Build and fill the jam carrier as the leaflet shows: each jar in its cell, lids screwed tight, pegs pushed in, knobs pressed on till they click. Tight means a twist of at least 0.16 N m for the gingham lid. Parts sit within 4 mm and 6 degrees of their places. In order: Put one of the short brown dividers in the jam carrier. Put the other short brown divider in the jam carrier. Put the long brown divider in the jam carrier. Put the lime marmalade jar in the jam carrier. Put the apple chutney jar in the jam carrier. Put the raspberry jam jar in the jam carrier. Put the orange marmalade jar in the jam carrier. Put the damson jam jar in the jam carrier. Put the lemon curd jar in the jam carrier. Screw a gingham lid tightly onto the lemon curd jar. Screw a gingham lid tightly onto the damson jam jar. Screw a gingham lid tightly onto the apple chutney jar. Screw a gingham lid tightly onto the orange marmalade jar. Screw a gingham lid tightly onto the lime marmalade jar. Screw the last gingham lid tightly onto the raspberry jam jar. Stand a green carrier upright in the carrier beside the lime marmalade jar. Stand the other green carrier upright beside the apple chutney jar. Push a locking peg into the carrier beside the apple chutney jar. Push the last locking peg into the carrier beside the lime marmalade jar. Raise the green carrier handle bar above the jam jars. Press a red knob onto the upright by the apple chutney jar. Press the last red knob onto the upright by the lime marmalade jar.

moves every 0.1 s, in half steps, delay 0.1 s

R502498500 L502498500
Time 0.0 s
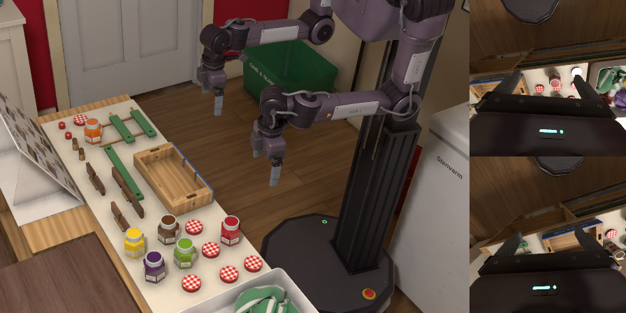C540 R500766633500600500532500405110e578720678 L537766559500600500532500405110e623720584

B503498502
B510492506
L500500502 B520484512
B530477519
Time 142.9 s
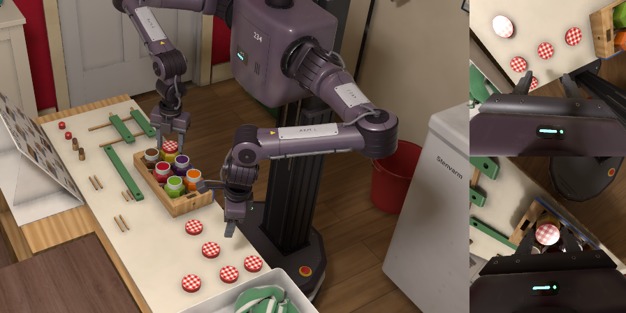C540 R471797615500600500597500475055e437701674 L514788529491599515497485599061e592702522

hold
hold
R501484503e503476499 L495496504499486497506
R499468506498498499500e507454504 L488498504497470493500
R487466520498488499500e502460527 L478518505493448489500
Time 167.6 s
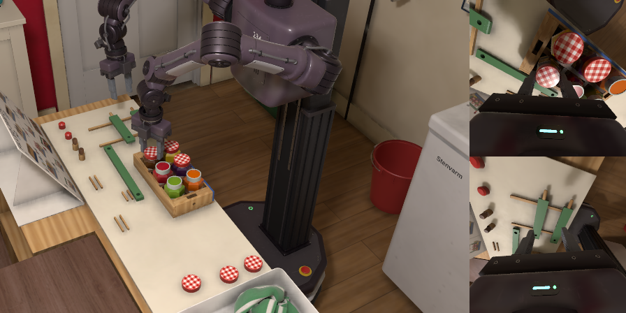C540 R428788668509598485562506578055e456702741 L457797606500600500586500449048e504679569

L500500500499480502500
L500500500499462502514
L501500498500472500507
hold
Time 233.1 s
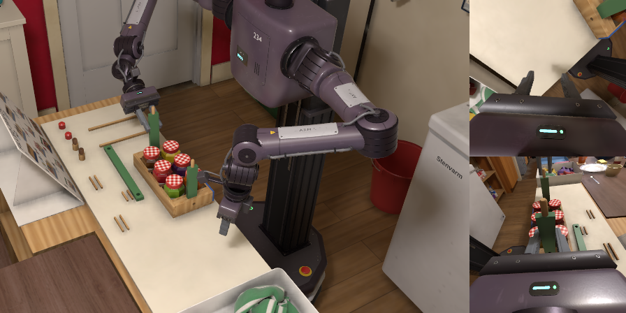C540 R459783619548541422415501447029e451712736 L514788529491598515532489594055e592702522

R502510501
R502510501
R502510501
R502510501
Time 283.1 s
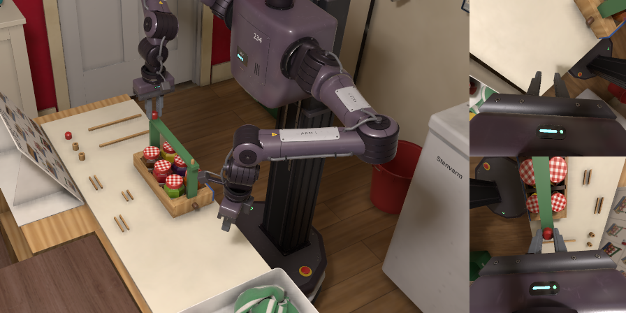C540 R458772620500600500415500447021e444674688 L514788529490598515532489594025e593706522

hold
hold
R501500503
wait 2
R501480503 L502498501
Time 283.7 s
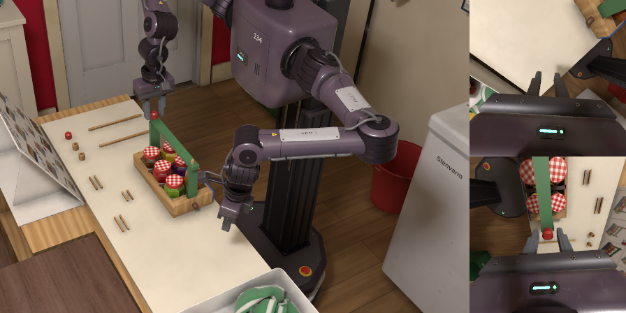C540 R458772620500600500415500447036e444674688 L514788529490598515532489594025e593706522

R498462503498500499505 L503498499
R485460509
R467470515500500500500
R439494523 L501498503
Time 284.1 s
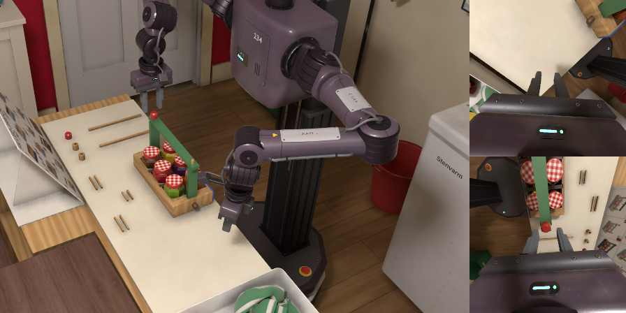C540 R456765621500600499415499447039e445672692 L514788528490598515532489594025e593706522

R413518531500500500497
R400538537
R396550540e490524513
R397556538502500501500e488526504
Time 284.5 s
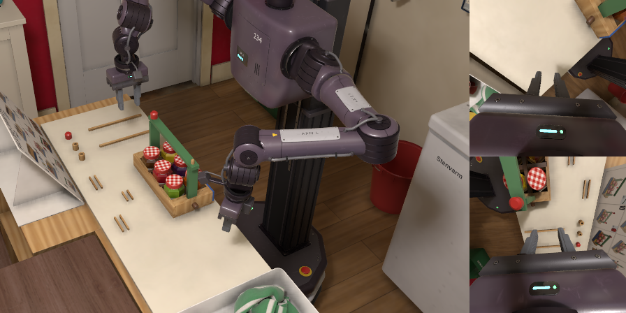C540 R433772629501600499415500447041e443676699 L514788528490598515532489594025e593706522

R398558536e480546502
R400562537e477556503
R401564536e479558496
R402566534e480560487
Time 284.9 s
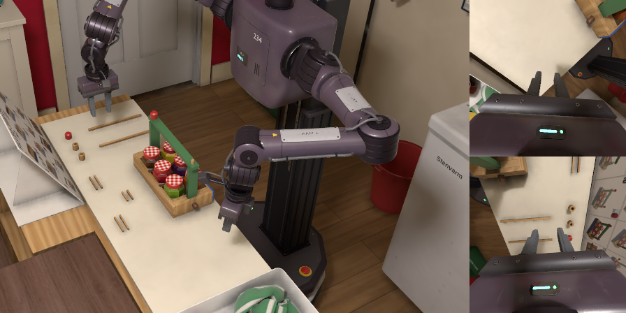C540 R411785636501600500415501447038e439687699 L514788528490598515532489594025e593706522

R406570534e482560480
R413570531e485556467
R423564526
R445550518
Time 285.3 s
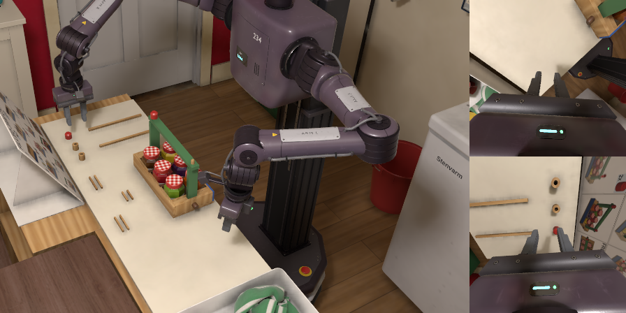C540 R393799643501600500415501447038e437696696 L514788528490598515532489594025e593706522

R467534512
R485520505
R495510501
R500504500
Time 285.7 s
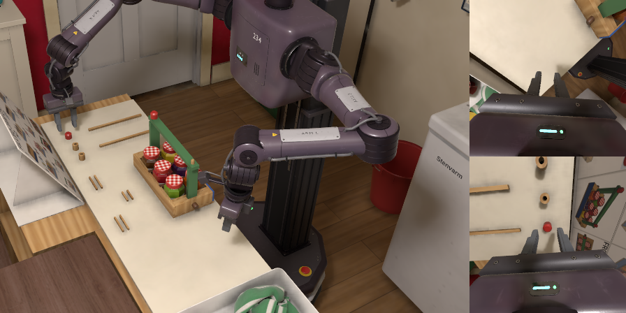C540 R386806645500600500415500447038e435703691 L514788528490598515532489594025e593706522

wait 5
R502498501
hold
hold
R502516504
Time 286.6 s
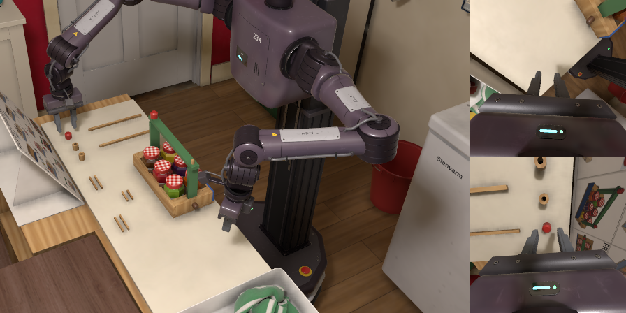C540 R386807645500600500415500447038e435703691 L514788528490598515532489594025e593706522

R505532508
R503534507
R500526504
R501518503
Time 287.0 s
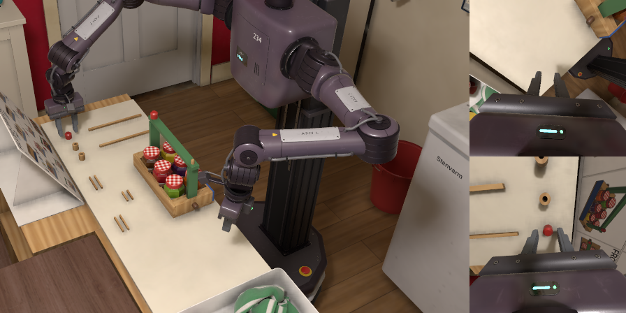C540 R386812645500600500415500447038e435706690 L514788528490598515532489594025e593706522

R503510502
R502502501
hold
R502498501500500500462
hold
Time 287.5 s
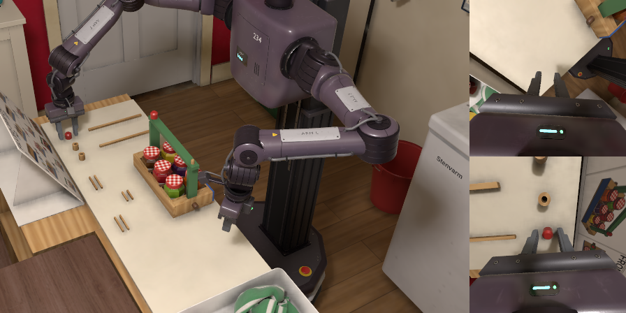C540 R386815645500600500415500447038e435707690 L514788528490598515532489594025e593706522

hold
hold
hold
hold
hold
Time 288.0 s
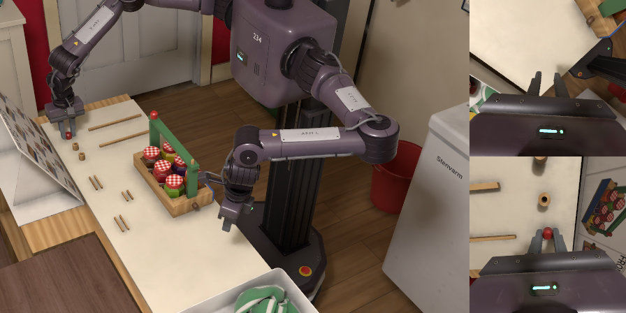C540 R386815645500600500415500447021e435707689 L514788528490598515532489594025e593706522

hold
R507486500
R516472493
R535460477
R559454461
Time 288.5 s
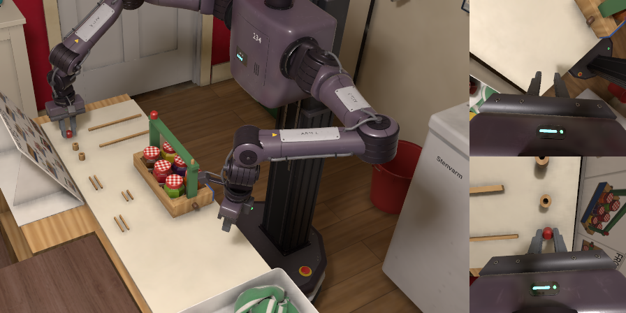C540 R387812644500600500415500447021e435705691 L514788528490598515532489594025e593706522

R573448449
R584446443
R586448440
R587450438
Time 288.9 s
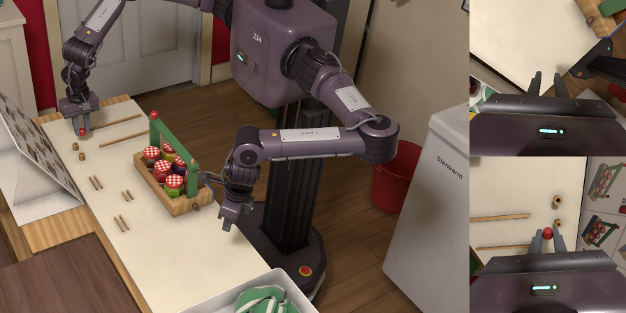C540 R403801634500600500415500447021e436699693 L514788528490598515532489594025e593706522

R589450439
R589450439
R589452439e508474453
R590452438
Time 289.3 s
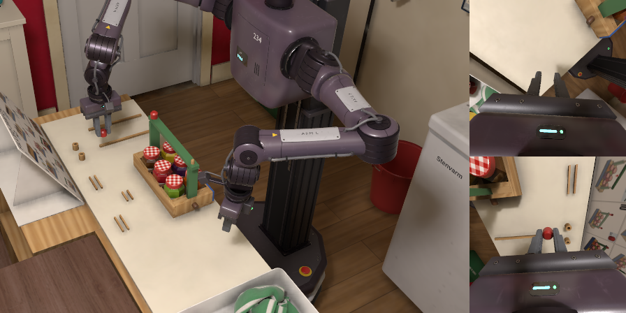C540 R422790620500600500415500447021e437694688 L514788528490598515532489594025e593706522

R590452438e516464439
R589452439e521462435
R589454439e525462436
R589456439e533458434
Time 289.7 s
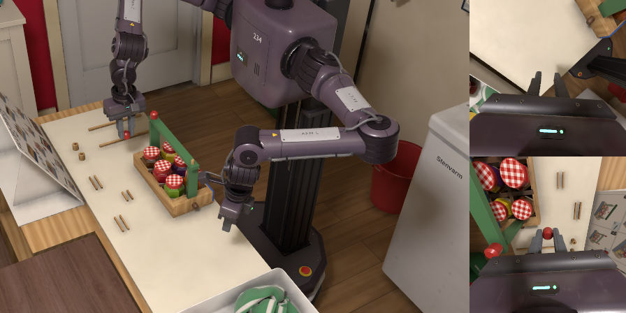C540 R442780605500600500415500447021e440686676 L514788528490598515532489594025e593706522

R589456439
R591458439e542468432
R591460439e550466430
R590460438e552476431
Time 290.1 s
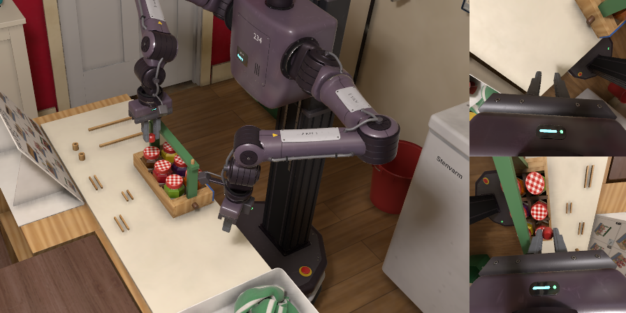C540 R464769589500600500415500447021e451675657 L514788528490598515532489594025e593706522

R590464438e553486432
R589468439e561484434
R575480450e561482446
R555494463e547492458
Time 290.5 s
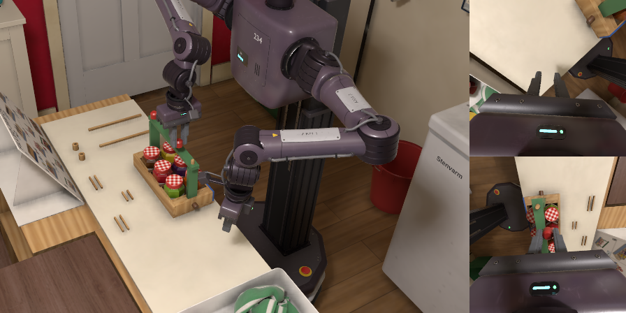C540 R482762577500600500415500447021e461672646 L514788528490598515532489594025e593706522

R530510481
R513520494
R502518501
R501510503
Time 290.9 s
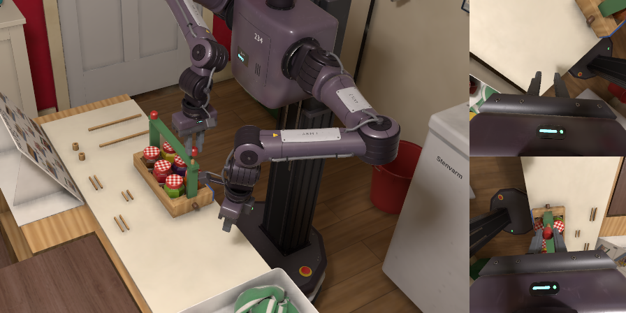C540 R490764571500600500415500447021e467672640 L514788528490598515532489594025e593706522

hold
hold
hold
hold
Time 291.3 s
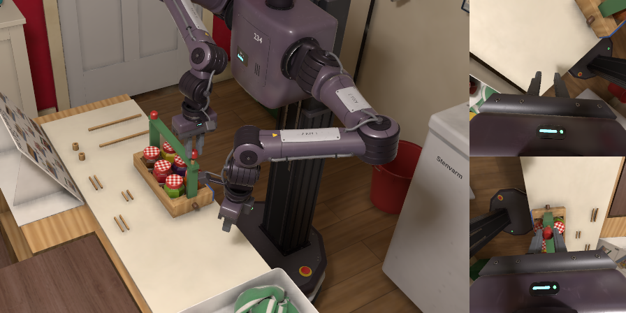C540 R490766571500600500415500447021e467673640 L514788528490598515532489594025e593706522

hold
hold
R500500504
hold
R500498504
R500498504
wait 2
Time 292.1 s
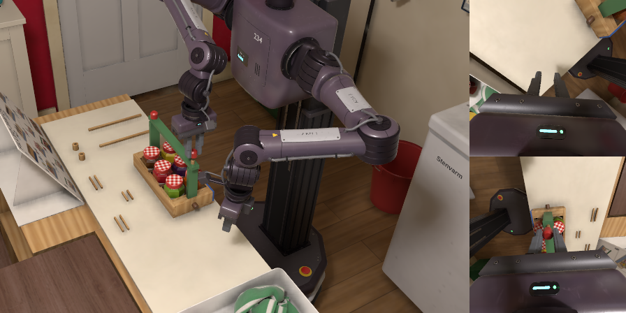C540 R489766571500600500415500447021e466673640 L514788528490598515532489594025e593706522

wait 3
R501500503
R500502500
R500504500
R501508503
R501510503
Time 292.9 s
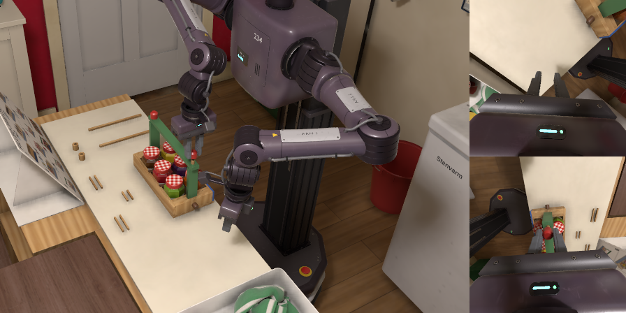C540 R489766571500600500415500447021e467673640 L514788528490598515532489594025e593706522

R501510503
R501508503
R500510504
R500510504
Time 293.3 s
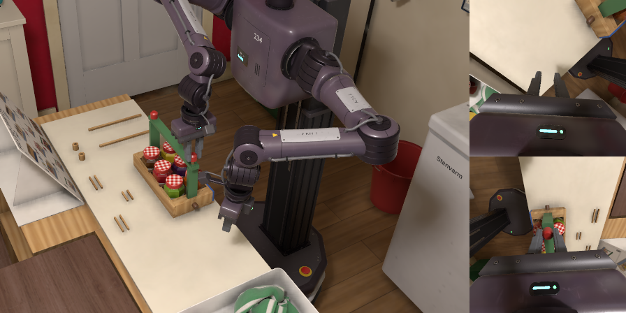C540 R489769571500600500415500447021e466675639 L514788528490598515532489594025e593706522

R501510503
R501510503
R501510503
R501506503
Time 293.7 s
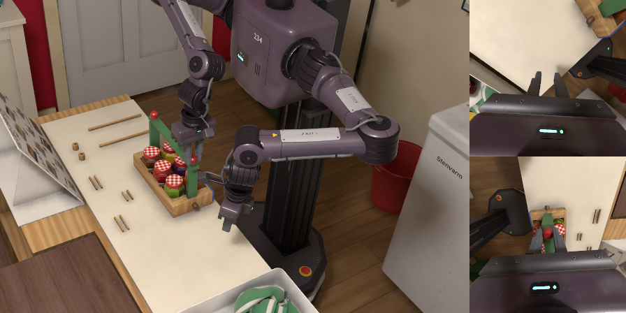C540 R489771571500600500415500447021e466676638 L514788528490598515532489594025e593706522

hold
hold
R501498503
hold
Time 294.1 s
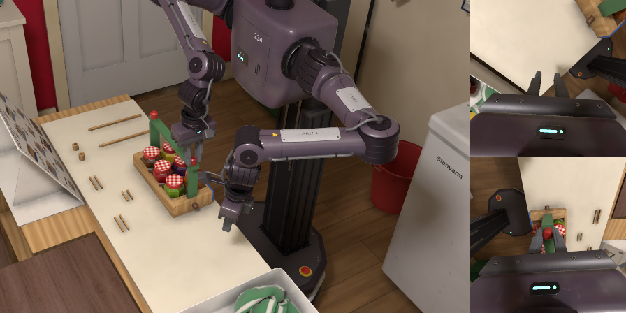C540 R489772571500600500415500447021e466676638 L514788528490598515532489594025e593706522

hold
hold
R501500503500500500515
hold
hold
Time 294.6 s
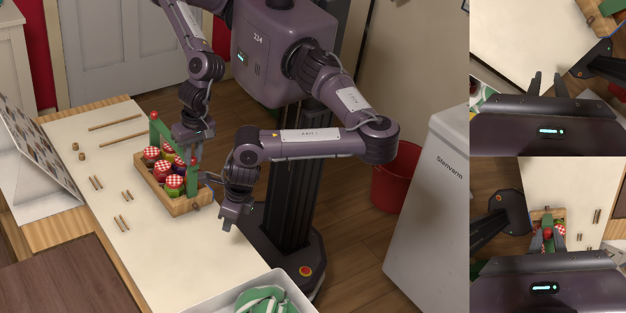C540 R489772571500600500415500447022e466676638 L514788528490598515532489594025e593706522

hold
R501498503
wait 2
R501482503 L501498503500500500534
R499468506499500502524
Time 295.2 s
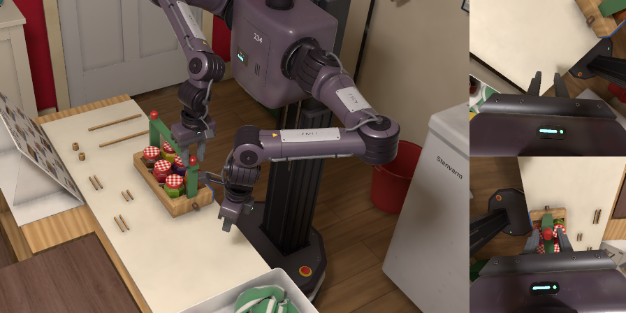C540 R489772571500600500415500447036e466676638 L514788528490598515532489594025e593706522

R491468518497500501500
R480476532
R462480554497500498500
R445484574496500495500
